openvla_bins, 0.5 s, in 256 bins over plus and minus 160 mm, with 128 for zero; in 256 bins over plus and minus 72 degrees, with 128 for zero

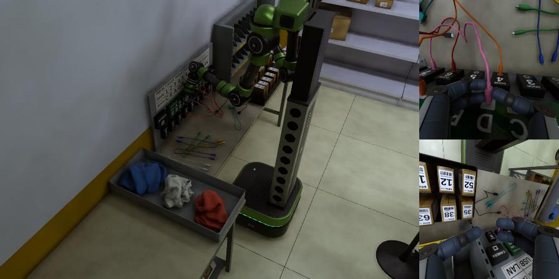R 315 -532 2359, -32 89 32, -20 27 -94, 22, tips 0 -20 129, 12 19 131, -12 19 131. L -120 -245 2227, -1 61 79, -54 66 -52, 5, tips 0 11 128, 12 -11 130, -12 -11 130. Base. Camera 1490, 1 -74 -67

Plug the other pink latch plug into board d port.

128 128 128 128 128 128 46 128 128 128 128 128 128 128 128 128 122 126 130 128 128 128 0 128 128 128 128 128 128 128 128 128 128 128 128
